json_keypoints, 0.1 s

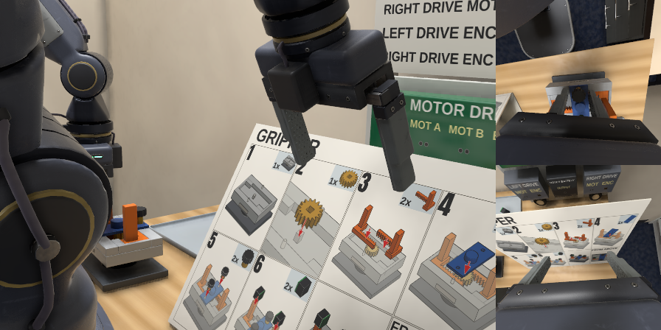R 351 -240 272, 43 0 -91, -1 -100 0, 110. L 302 241 103, 0 0 -100, 25 97 0, 39. Base. Camera -29 -571 379, 61 76 -22, 79 -62 1
{"right": {"points": [300.5, -240.3, 380.4, 351.9, -175.3, 272.0, 351.1, -305.3, 271.6]}, "left": {"points": [301.7, 240.9, 222.9, 309.0, 269.2, 102.9, 294.1, 212.5, 103.0]}, "base": [0.0, 0.0, 0.000]}

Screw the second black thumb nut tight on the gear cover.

{"right": {"points": [300.5, -240.4, 380.4, 351.9, -175.4, 272.0, 351.1, -305.4, 271.6]}, "left": {"points": [302.2, 240.9, 222.7, 308.6, 269.4, 102.7, 295.2, 212.4, 102.7]}, "base": [0.1, 0.0, 0.000]}
